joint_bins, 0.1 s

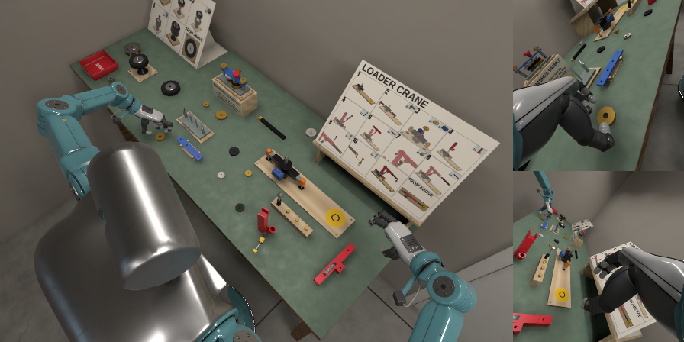R joints 50 61 -29 94 113 -65 -48, 508 -276 249, 18 37 -91, 40 82 41, 56, tips 15 11 124, 24 82 125, 6 82 126. L joints -10 84 -17 65 144 -55 -85, 333 581 23, -8 -12 -99, -82 57 0, 30, tips 16 -16 107, 16 -79 108, 6 -44 74. Torso joints 349. Base. Camera 78 -275 1043, 35 39 -85, 74 -68 0

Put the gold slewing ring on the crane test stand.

128 128 128 128 128 128 128 149 128 128 128 128 128 128 128 128 128 132 123 127 124 122 127 128 80 128 128 128 128 128 128 128 128 128 128 128 128 128
